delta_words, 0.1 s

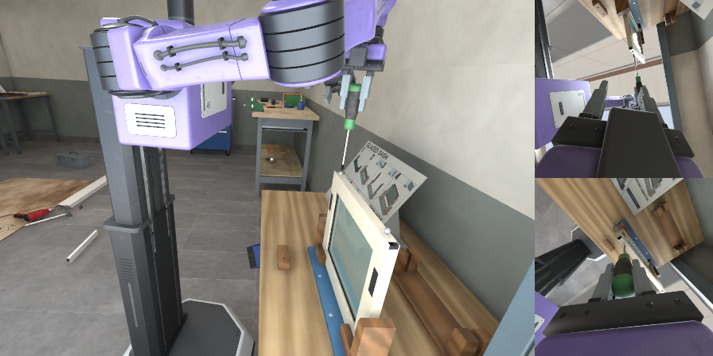R 198 53 616, -1 100 1, 89 1 -46, 30. L 228 57 875, -23 52 -82, 83 -33 -44, 55. Base. Camera 496, 2 37 93, 100 -5 0

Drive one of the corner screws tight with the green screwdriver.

R down 2 ccw 4 close 30 L right 0 B500500500
